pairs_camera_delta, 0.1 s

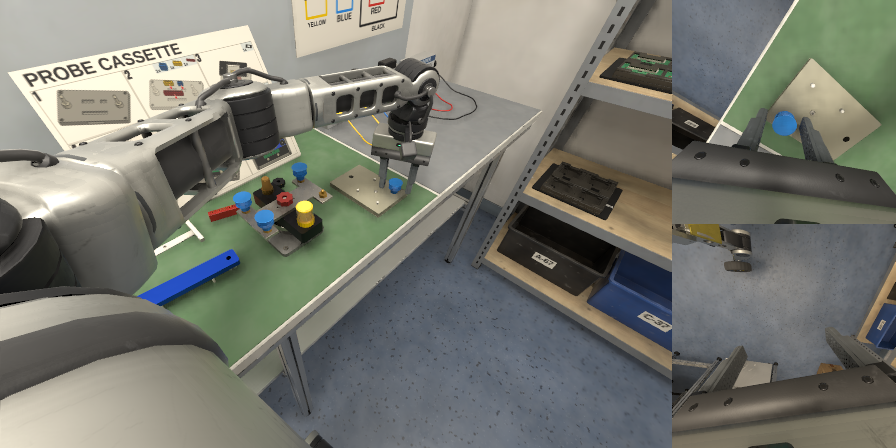R 482 187 121, 0 69 72, 39 -66 64, 110. L 128 -85 627, 0 70 72, -94 -25 25, 46. Base. Head 36 46. Camera 423, 0 -70 -72

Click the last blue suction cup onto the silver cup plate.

L: position x=+0 y=+2 z=+1 rotation rx=+0.1 ry=+0.1 rz=+0.0 | base forward=+0 left=+0 turn_left=+0.0 | head pan=-0.1 tilt=+0.0
